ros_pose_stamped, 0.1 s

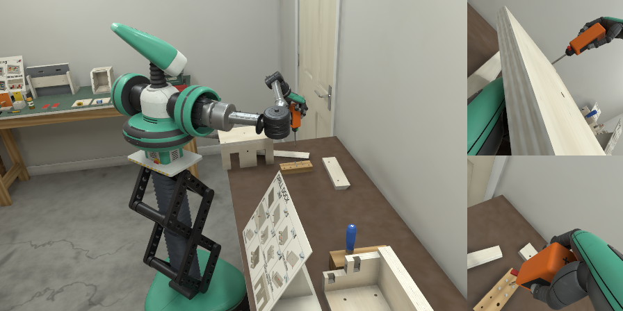R 468 -356 279, 1 0 -100, 86 -51 0, 36, tips 15 23 124, 24 73 125, 7 74 126, -10 43 56, -22 41 51. L 402 -114 104, -71 -70 9, -70 71 -2, 13, tips 15 -30 124, 22 -58 125, 3 -58 125, -13 -59 122, -27 -57 109. Base. Camera -924 -1190 971, 66 58 -48, 63 -78 -8
right_pose: {position: {x: 0.4685, y: -0.3559, z: 0.2791}, orientation: {x: 0.869, y: 0.495, z: 0.003, w: 0.000}}
right_gripper: {position: 0.0360}
right_thumb: {thumb_x: 0.0155, thumb_y: 0.0227, thumb_z: 0.1241}
right_index: {index_x: 0.0236, index_y: 0.0730, index_z: 0.1253}
right_middle: {middle_x: 0.0067, middle_y: 0.0743, middle_z: 0.1256}
right_ring: {ring_x: -0.0098, ring_y: 0.0427, ring_z: 0.0559}
right_little: {little_x: -0.0218, little_y: 0.0414, little_z: 0.0513}
left_pose: {position: {x: 0.4017, y: -0.1144, z: 0.1037}, orientation: {x: 0.250, y: -0.625, z: 0.289, w: 0.681}}
left_gripper: {position: 0.0129}
left_thumb: {thumb_x: 0.0145, thumb_y: -0.0304, thumb_z: 0.1239}
left_index: {index_x: 0.0225, index_y: -0.0581, index_z: 0.1255}
left_middle: {middle_x: 0.0035, middle_y: -0.0584, middle_z: 0.1250}
left_ring: {ring_x: -0.0131, ring_y: -0.0586, ring_z: 0.1217}
left_little: {little_x: -0.0265, little_y: -0.0572, little_z: 0.1087}
base: {forward: 0.0000, left: 0.0000, turn_left: 0.000}

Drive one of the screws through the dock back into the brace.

right_pose: {position: {x: 0.4674, y: -0.3554, z: 0.2553}, orientation: {x: 0.869, y: 0.495, z: 0.005, w: 0.000}}
right_gripper: {position: 0.0209}
right_thumb: {thumb_x: 0.0188, thumb_y: 0.0567, thumb_z: 0.1121}
right_index: {index_x: 0.0216, index_y: 0.0541, index_z: 0.1203}
right_middle: {middle_x: 0.0056, middle_y: 0.0580, middle_z: 0.1197}
right_ring: {ring_x: -0.0099, ring_y: 0.0422, ring_z: 0.0560}
right_little: {little_x: -0.0214, little_y: 0.0412, little_z: 0.0520}
left_pose: {position: {x: 0.4003, y: -0.1153, z: 0.1025}, orientation: {x: 0.252, y: -0.627, z: 0.284, w: 0.680}}
left_gripper: {position: 0.0000}
left_thumb: {thumb_x: 0.0231, thumb_y: -0.0679, thumb_z: 0.1059}
left_index: {index_x: 0.0201, index_y: -0.0399, index_z: 0.1176}
left_middle: {middle_x: 0.0046, middle_y: -0.0481, middle_z: 0.1200}
left_ring: {ring_x: -0.0129, ring_y: -0.0551, ring_z: 0.1207}
left_little: {little_x: -0.0260, little_y: -0.0546, little_z: 0.1080}
base: {forward: 0.0001, left: 0.0001, turn_left: 0.000}
